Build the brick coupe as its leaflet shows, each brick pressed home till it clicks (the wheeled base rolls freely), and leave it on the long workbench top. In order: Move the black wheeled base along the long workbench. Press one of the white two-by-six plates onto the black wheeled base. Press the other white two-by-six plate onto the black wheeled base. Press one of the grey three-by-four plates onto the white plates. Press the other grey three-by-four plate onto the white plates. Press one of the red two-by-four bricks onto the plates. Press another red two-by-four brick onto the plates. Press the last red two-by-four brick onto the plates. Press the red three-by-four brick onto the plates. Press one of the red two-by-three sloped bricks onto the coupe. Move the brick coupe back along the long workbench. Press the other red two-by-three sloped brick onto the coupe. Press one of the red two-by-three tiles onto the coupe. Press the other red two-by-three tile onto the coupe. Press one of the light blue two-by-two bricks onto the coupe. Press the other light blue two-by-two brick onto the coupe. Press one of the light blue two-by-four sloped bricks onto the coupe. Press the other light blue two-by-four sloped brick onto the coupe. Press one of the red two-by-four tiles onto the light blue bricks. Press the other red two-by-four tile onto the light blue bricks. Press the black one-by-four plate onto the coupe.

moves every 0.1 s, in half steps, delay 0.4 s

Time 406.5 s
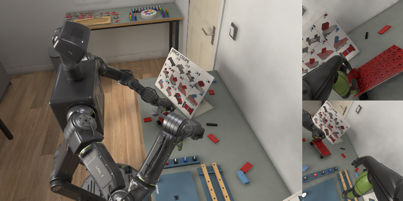C542 R529683391500600501567499574084t515497624i524596626m506597626r490540566l478539559e473679327 L514750489502600499412502453015t517474607i517432608m506455563r490457556l478459551e449714541

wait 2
L500498500497500498500
L501498498496502495500
L500498497
hold
L497500498
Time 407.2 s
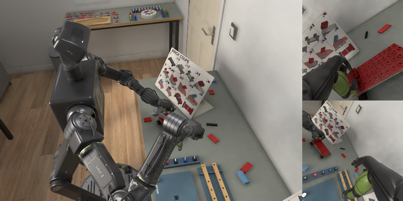C542 R529683391500600501567499574084t515497624i524596626m506597626r490540566l478539559e473679327 L514751489503600499412502453015t517474607i517432608m506455563r490457556l478459551e448715541

L498500496
L500502497
hold
L499498502
hold
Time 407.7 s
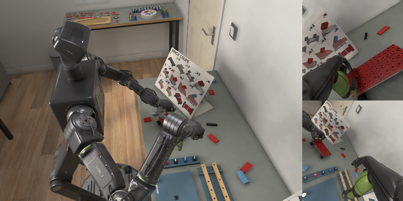C542 R529683391500600501567499574084t515497624i524596626m506597626r490540566l478539559e473679327 L514751488505600497412503453015t517474607i517432608m506455563r490457556l478459551e447715541

hold
hold
hold
hold
hold
